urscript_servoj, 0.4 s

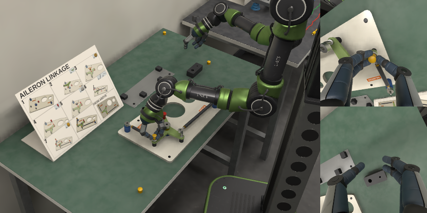R joints 35 -16 108 49 -69 82, 438 -364 117, 38 -15 -91, -66 -73 -15, 40, tips 0 -29 145, 12 28 147, -12 28 146. L joints -3 -4 94 -26 -66 -134, 472 236 67, -8 -3 -100, 79 61 -8, 6, tips 0 12 144, 12 -10 147, -12 -12 146. Torso joints 845. Base. Camera 196 1390 1270, 16 -73 -66, -97 -24 2
servoj([0.6131, -0.2759, 1.8812, 0.8498, -1.2021, 1.4247]) # right
rq_move(174) # right
set_thumb([0.000, -0.029, 0.145]) # right
set_index([0.012, 0.028, 0.147]) # right
set_middle([-0.012, 0.028, 0.146]) # right
servoj([-0.0604, -0.0653, 1.6416, -0.4524, -1.1453, -2.3309]) # left
rq_move(242) # left
set_thumb([0.000, 0.012, 0.144]) # left
set_index([0.012, -0.010, 0.147]) # left
set_middle([-0.012, -0.012, 0.146]) # left
set_torso([0.845])
set_base([0.000, 0.000, 0.0000])

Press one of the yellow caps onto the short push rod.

servoj([0.6120, -0.2753, 1.8827, 0.8485, -1.2028, 1.4273]) # right
rq_move(173) # right
set_index([0.012, 0.028, 0.146]) # right
servoj([-0.0693, -0.0621, 1.6488, -0.4620, -1.1612, -2.3287]) # left
rq_move(255) # left
set_thumb([0.000, 0.013, 0.144]) # left
set_index([0.012, -0.009, 0.147]) # left
set_middle([-0.012, -0.011, 0.146]) # left
set_base([0.000, 0.000, -0.0002])
